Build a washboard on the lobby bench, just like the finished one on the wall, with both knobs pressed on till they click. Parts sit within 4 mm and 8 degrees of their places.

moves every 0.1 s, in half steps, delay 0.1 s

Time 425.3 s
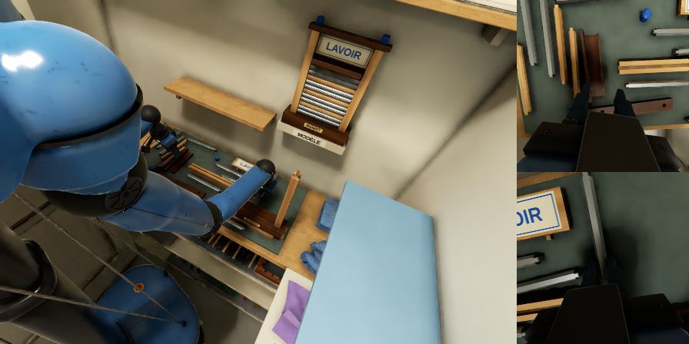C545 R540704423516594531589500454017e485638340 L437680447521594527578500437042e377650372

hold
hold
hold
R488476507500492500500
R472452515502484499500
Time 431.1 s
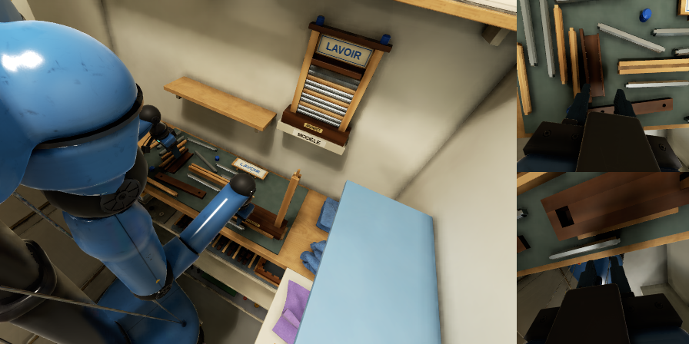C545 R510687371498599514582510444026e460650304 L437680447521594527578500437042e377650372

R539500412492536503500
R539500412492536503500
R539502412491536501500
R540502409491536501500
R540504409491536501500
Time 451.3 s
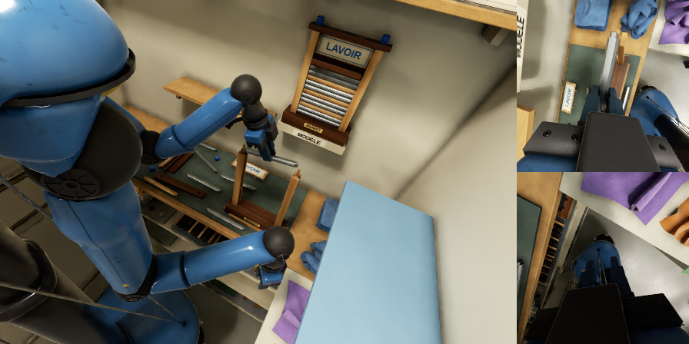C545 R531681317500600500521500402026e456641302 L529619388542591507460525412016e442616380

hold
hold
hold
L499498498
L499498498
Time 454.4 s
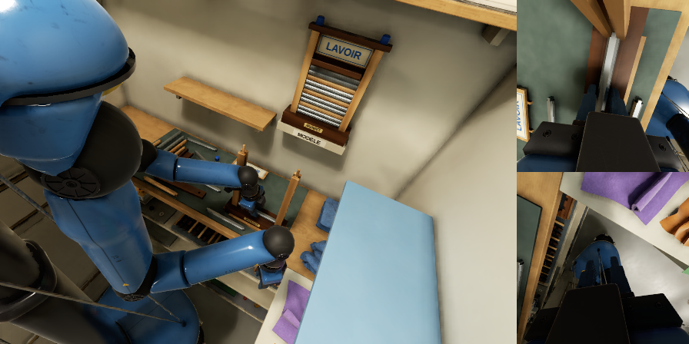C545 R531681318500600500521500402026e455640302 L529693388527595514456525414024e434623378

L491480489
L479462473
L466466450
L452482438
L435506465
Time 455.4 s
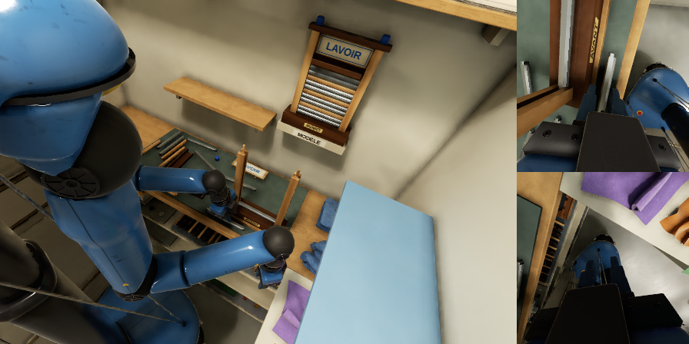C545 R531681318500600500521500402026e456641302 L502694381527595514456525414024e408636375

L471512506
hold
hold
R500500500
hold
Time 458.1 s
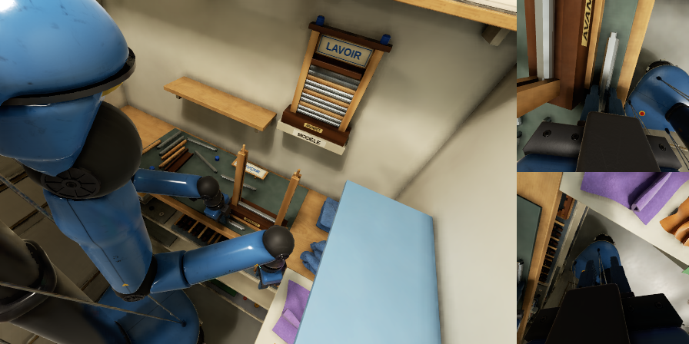C545 R531681318500600500521500402026e455640302 L499703384527595515457526414016e404638376

L520424487
L524414485502500499500
L523420488501500497500
L517438494498500497500
L511466498
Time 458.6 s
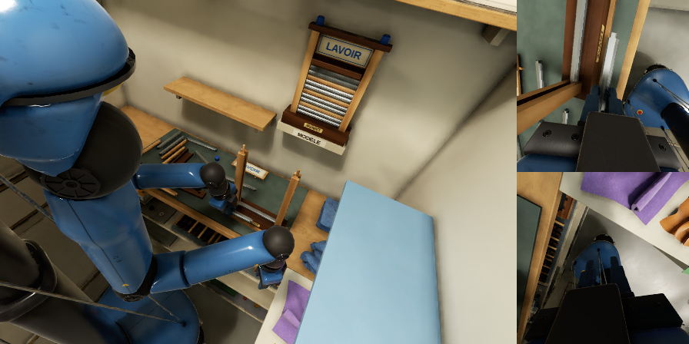C545 R531681317500600500521500402026e455640302 L504683380528595515457527414016e408636375

hold
hold
hold
L508470497500500496500
L517438497499500494500
L523418495496502493500
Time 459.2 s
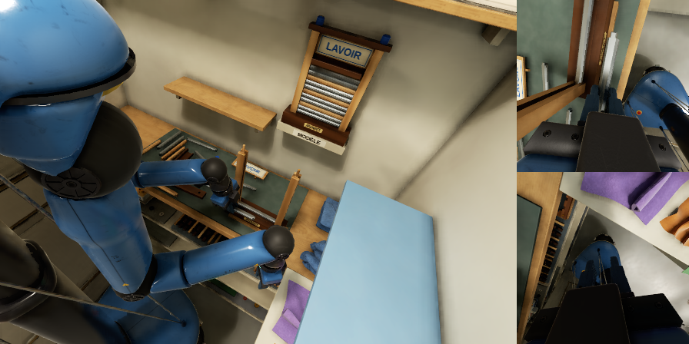C545 R531681318500600500521500402026e455641302 L506677380530594515458527413016e409636375

L527408495493502493500
L529402494492502491500
L531402493493504488500
L532404491493504488500
L535404488491504489500
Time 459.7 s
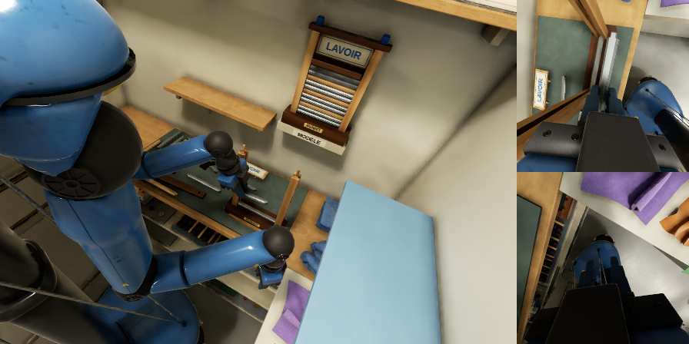C545 R531681318500600500521500402026e455640302 L514652378539592508458525413016e418632375

L536404487490504488500
L538404486490504488500
L545408488490504488500
L550416497494502490500
L546444532502498499500
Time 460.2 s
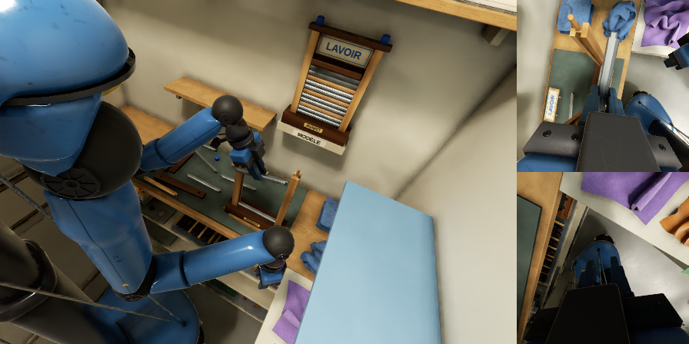C545 R531681317500600500521500402026e455640302 L524626375549587498458522412016e433624376

L537472567507494507500
L517492579510492512500
L499506569513492513500
L485508528508496509500
L478506488
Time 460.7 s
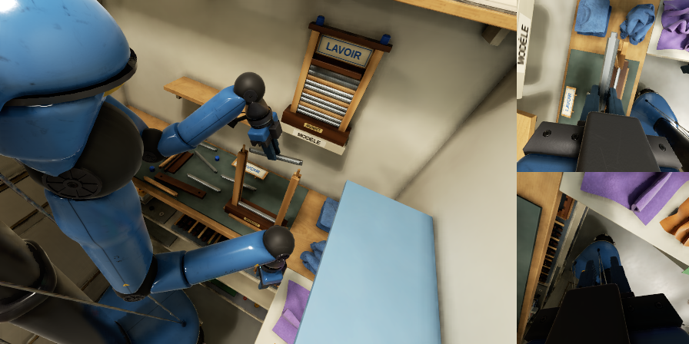C545 R532681318500600500521500402026e455640302 L532619390543590506460525412016e444615381

L483504480
hold
hold
hold
L501500502
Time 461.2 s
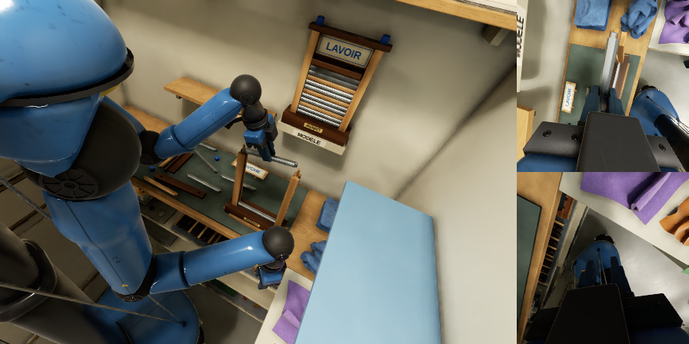C545 R531681317500600500521500402026e455640302 L529620388542591507460525412016e442616380

hold
L499506498501500502500
L499518498503500505500
L499530498504500507500
L500538500504500507500
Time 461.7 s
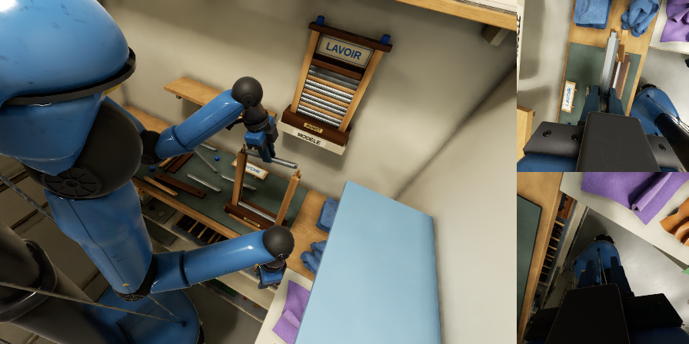C545 R531681318500600500521500402026e455640302 L529622388540591508460525412016e442617380

L501550502505500508500
L500564500506500513500
L502578499507500515500
L500594500506500510500
L499602498503500505500
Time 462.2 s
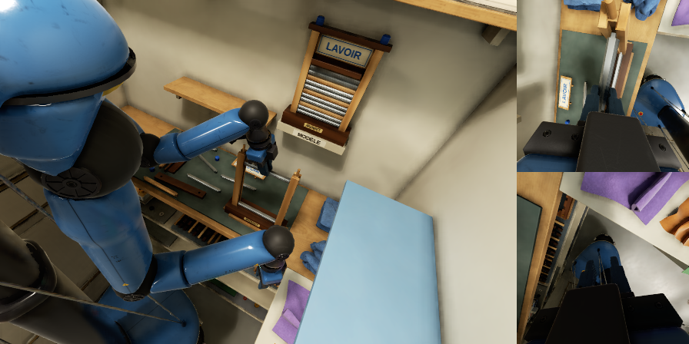C545 R531681318500600500521500402026e455640302 L529638388530595513457526413016e440618378

L499606498
L498604501
L498606501
L500604500
L500602500
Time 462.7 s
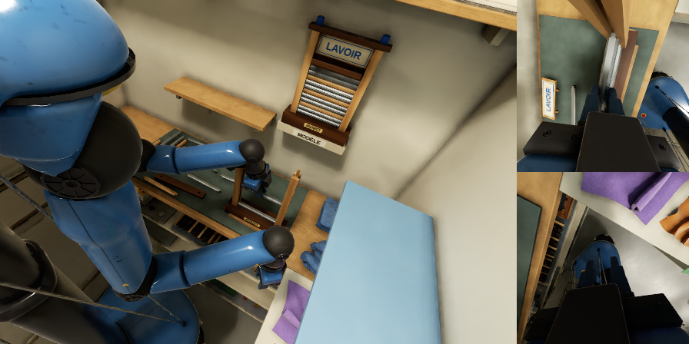C545 R531681318500600500521500402026e455640302 L529668388527595515456526414016e434623377

L500586500
L500562500
L500534500499500498514
L500512500499500498508
hold
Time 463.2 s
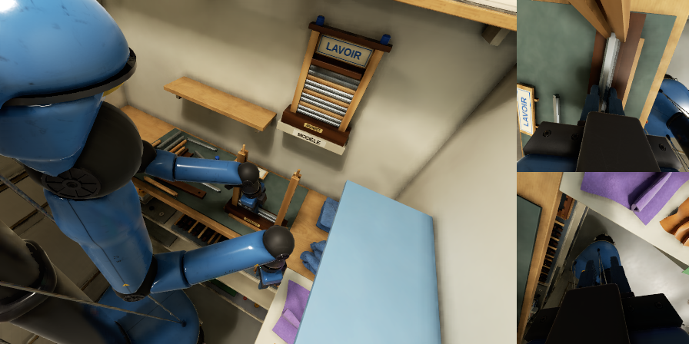C545 R531681318500600500521500402026e455640302 L529689388527595514456526414016e434623377

L498500501500500500500
hold
hold
hold
hold
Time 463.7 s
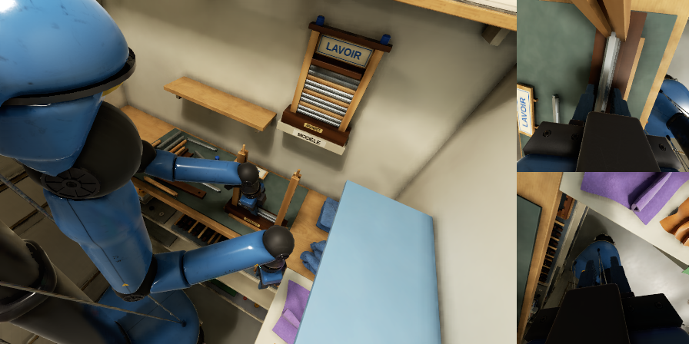C545 R531681318500600500521500402026e455641302 L529689388527595514456526414030e434623377

hold
hold
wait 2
L489478483
L474458467
L454466453
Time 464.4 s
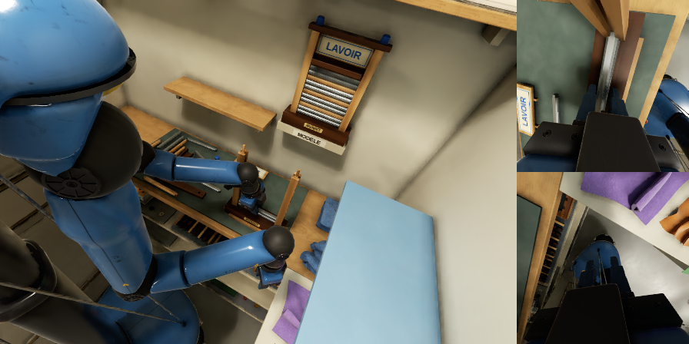C545 R531681318500600500521500402026e455641302 L528687387528595514456526414024e432624377

L434484452
L417500484
L406512523
L402518540
L401518541
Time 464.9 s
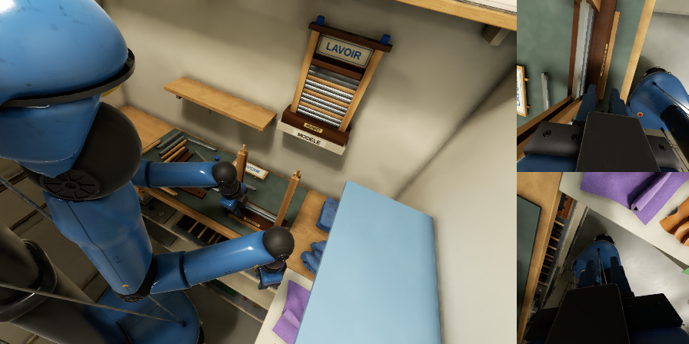C545 R531681317500600500521500402026e455641302 L510683381528595515456526414024e413634375

L401518541
L402516540
L404516539
L404516539
L402516540
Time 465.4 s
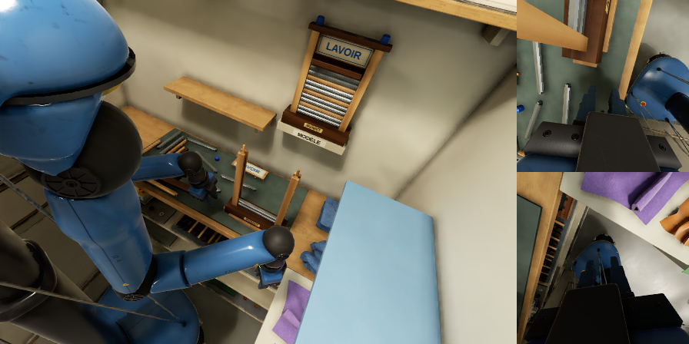C545 R531681318500600500521500402026e455640302 L482687393528595514456526414024e387640377

L402514540
L402516540
L402516540
L403514537
L404514539
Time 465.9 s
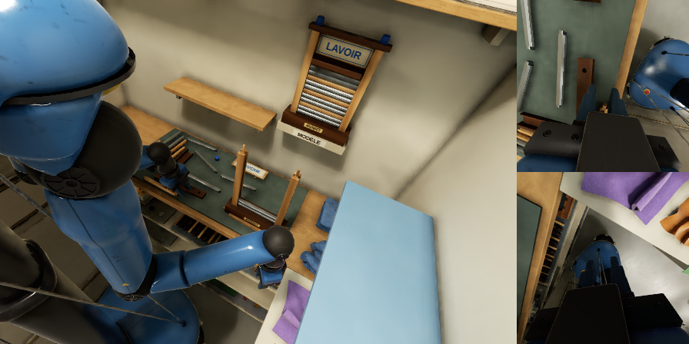C545 R531681318500600500521500402026e455640302 L455692405528595514456525414024e363639370

L404516539
L406516538
L420512534
L437510528
L465506515
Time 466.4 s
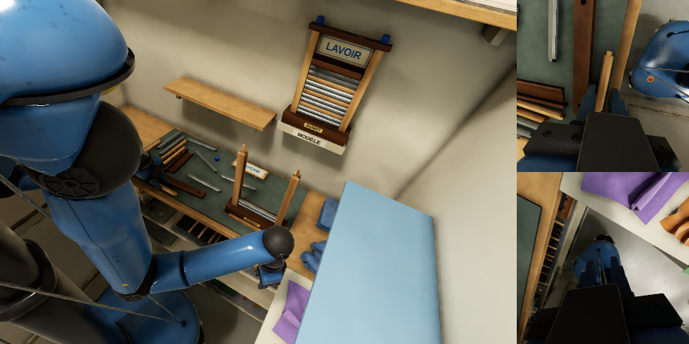C545 R531681317500600500521500402026e455640302 L429696415528595514456526414024e355634352

hold
hold
L501500502501500502500
hold
hold
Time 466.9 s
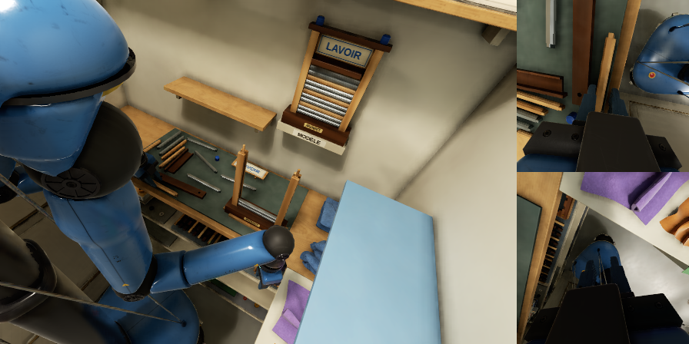C545 R531681318500600500521500402026e455640302 L425696417527595514456526414024e356633348

L504516502
L509530506500498500500
L510532508
L508528505
L504516502
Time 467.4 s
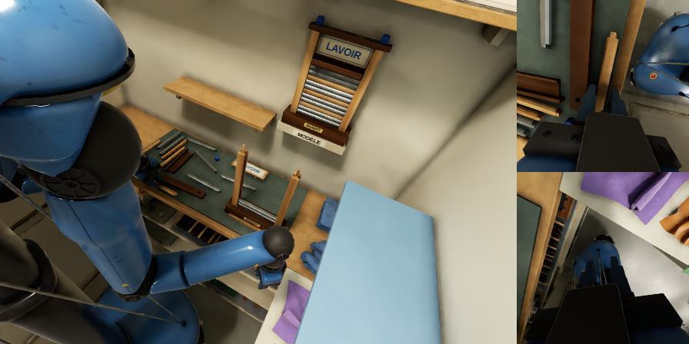C545 R531681317500600500521500402026e455640302 L426702418527595515457526414024e358634350

hold
L500500500
L500500500500500500476
hold
hold
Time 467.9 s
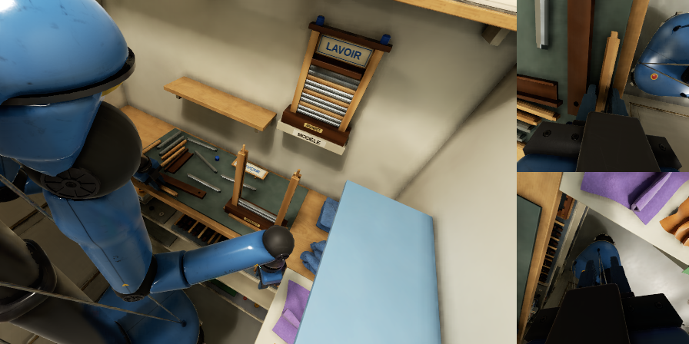C545 R531681317500600500521500402026e455640302 L427704418527595515457526414024e358634351

hold
hold
hold
L512476493
L528452485502498499500
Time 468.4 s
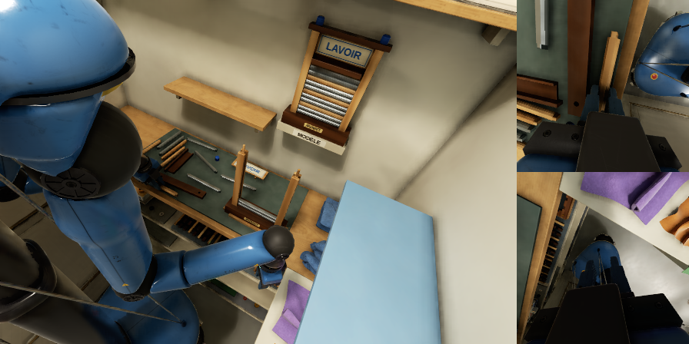C545 R531681318500600500521500402026e455640302 L427703418527595515457526413016e358634351

L549442476502494499500
L566438470501492497500
L573436466500494496500
L573438466500494496500
L565446471501494497500
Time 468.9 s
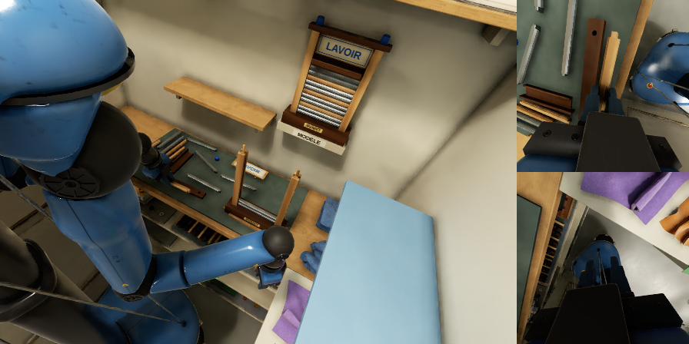C545 R531681318500600500521500402026e455640302 L443686410528594518462528412016e355636362

L550458478501496497500
L528478487
L507494496
hold
hold
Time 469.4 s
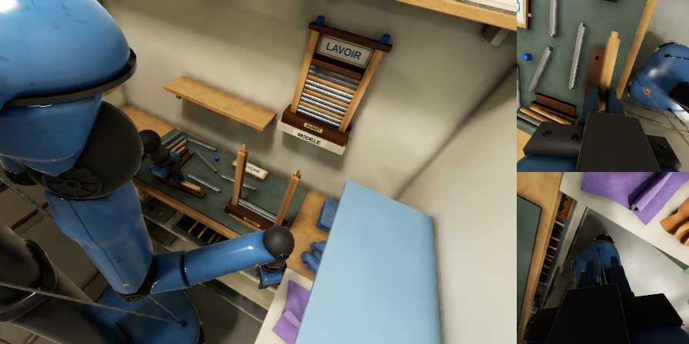C545 R531681317500600500521500402026e455641302 L452679406529594519465529411016e361638369

L522480491501498497500
L548460479
L566448470501498497500
L575442469500496496500
L579438467499496494500
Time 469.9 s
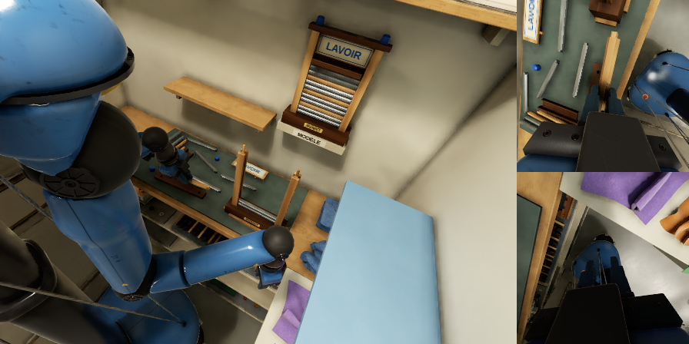C545 R531681318500600500521500402026e455640302 L463670401531593520468530410016e368640373

L578438466500498493500
L578440466500500493500
L579440467500500493500
L581440468499500491500
L584440469499502491500
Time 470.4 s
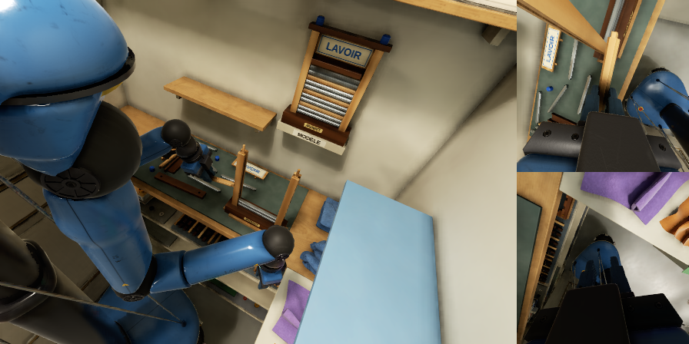C545 R531681318500600500521500402026e455640302 L485653392537591521471533410016e392640377

L582442470497506492500
L582440470498506489500
L582440470497508488500
L583440471497510488500
L583440474497514488500
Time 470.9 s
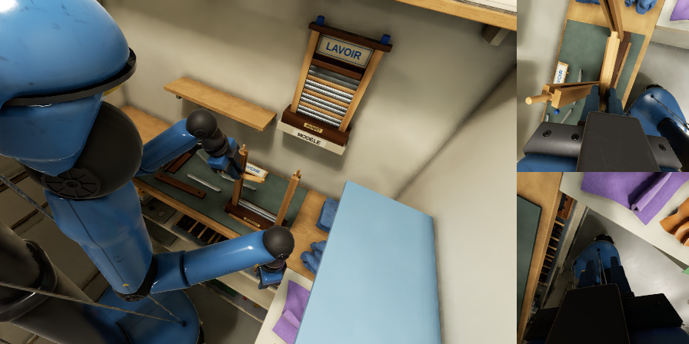C545 R531681318500600500521500402026e455640302 L509637383546587517469533411016e415634375

L584438476496518486500
L583434486494520487500
L577436502492520491500
L555450534493512504500
L530470564496500517500
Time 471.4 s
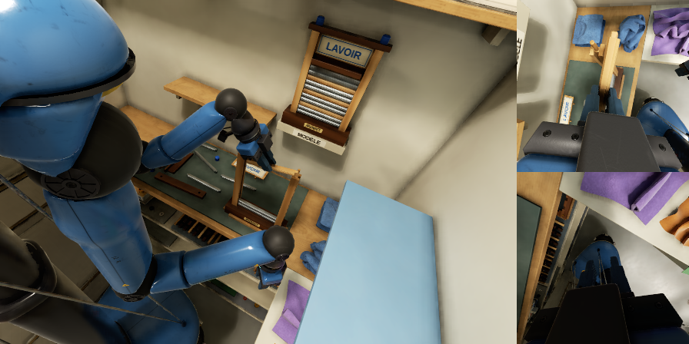C545 R531681317500600500521500402026e455640302 L531620380555583504458532415016e435623376

L506492562498490520500
L487508543500484519500
L478512509503488512500
L477508482
L484504479
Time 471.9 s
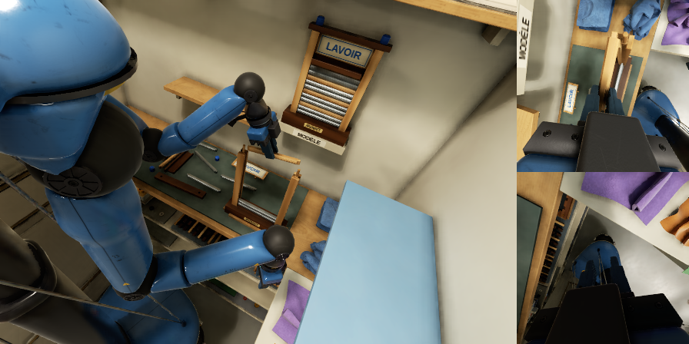C545 R531681318500600500521500402026e455640302 L530619390542591508461525412016e443615381

hold
hold
hold
hold
hold
